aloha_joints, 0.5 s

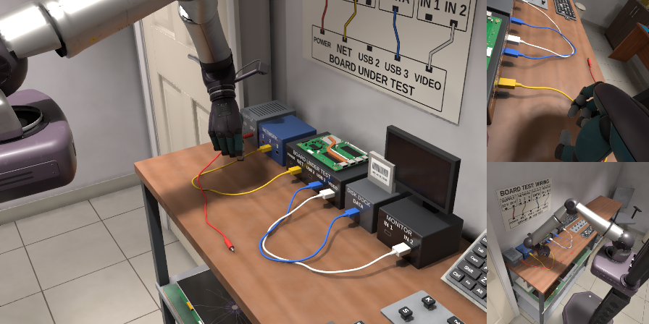R joints -5 76 37 73 117 -85 3, 535 127 57, 15 -8 -98, -48 -88 0, 10, tips 17 29 107, 18 65 108, 7 43 74, -10 40 66, -22 39 59. Torso joints 853. Base. Camera 45 -872 637, 39 79 -47, 88 -47 -5
[-0.091, 1.324, 0.654, 1.278, 2.037, -1.479, 0.056, 0.11, 0.017, 0.029, 0.107, 0.018, 0.065, 0.108, 0.007, 0.043, 0.074, -0.010, 0.040, 0.066, -0.022, 0.039, 0.059, 0.853, 0.000, 0.000, 0.000]

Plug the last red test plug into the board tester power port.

[0.124, 1.272, 0.633, 1.438, 2.196, -1.426, 0.326, 0.11, 0.017, 0.029, 0.107, 0.018, 0.065, 0.107, 0.007, 0.043, 0.074, -0.010, 0.040, 0.066, -0.021, 0.039, 0.059, 0.853, 0.000, 0.000, 0.000]
